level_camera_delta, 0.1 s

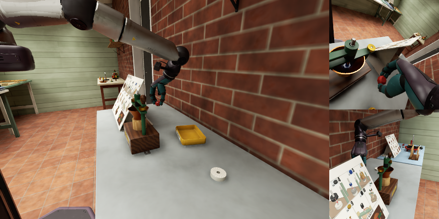R -34 184 694, -1 100 -1, -74 0 67, 22, tips 15 28 124, 24 65 125, 6 66 125, -10 43 56, -22 42 51. Base. Camera 348, 0 31 95, 100 2 0

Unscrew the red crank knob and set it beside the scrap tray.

R528554529501564498485t500509498i498495499m501495498r500500500l500500500 B500500500
